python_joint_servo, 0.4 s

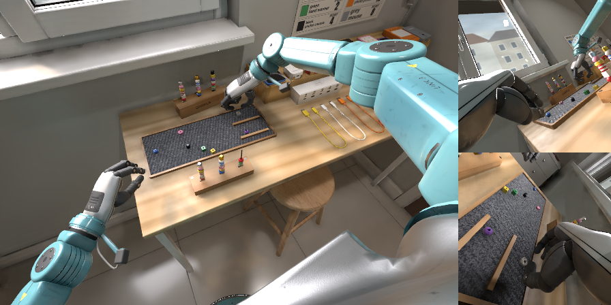R joints 85 42 -93 47 129 -55 -87, 634 -330 28, 14 -4 -99, 31 95 0, 10, tips 17 29 106, 18 65 108, 6 43 74. L joints 22 29 -43 101 -35 1 74, 519 21 55, 50 -64 -59, -54 30 -78, 2, tips 15 -38 124, 21 -55 125, 4 -56 125. Torso joints 229. Base. Camera 166 -36 524, 52 -29 -80, -49 -87 0
right.servo_j([1.490, 0.734, -1.620, 0.822, 2.247, -0.967, -1.524])
right.gripper.move(0.010)
right.move_thumb(0.017, 0.029, 0.106)
right.move_index(0.018, 0.065, 0.108)
right.move_middle(0.006, 0.043, 0.074)
left.servo_j([0.390, 0.498, -0.748, 1.769, -0.608, 0.020, 1.299])
left.gripper.move(0.002)
left.move_thumb(0.015, -0.038, 0.124)
left.move_index(0.021, -0.055, 0.125)
left.move_middle(0.004, -0.056, 0.125)
torso.move(0.229)
base.move(0.000, 0.000, 0.000)

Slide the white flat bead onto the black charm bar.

right.servo_j([1.454, 0.709, -1.600, 0.769, 2.253, -0.967, -1.564])
right.move_middle(0.006, 0.043, 0.075)
left.servo_j([0.390, 0.498, -0.748, 1.769, -0.608, 0.019, 1.300])
left.move_index(0.021, -0.056, 0.125)
